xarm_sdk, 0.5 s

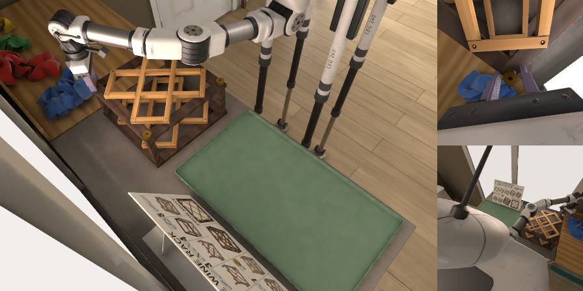R 820 -332 173, 0 0 -100, 58 81 0, 40. Base. Camera 1024 527 934, -35 -41 -84, -72 70 -4
arm.set_servo_cartesian([820.4, -331.6, 173.1, 179.8, 0.1, 144.4])
arm.set_gripper_position(311)
base.move(0.0, 0.0, 0.0)

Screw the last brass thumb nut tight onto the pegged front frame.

arm.set_servo_cartesian([821.1, -331.4, 174.0, 179.9, 0.1, 182.0])
arm.set_gripper_position(271)
base.move(0.1, 0.0, 0.0)
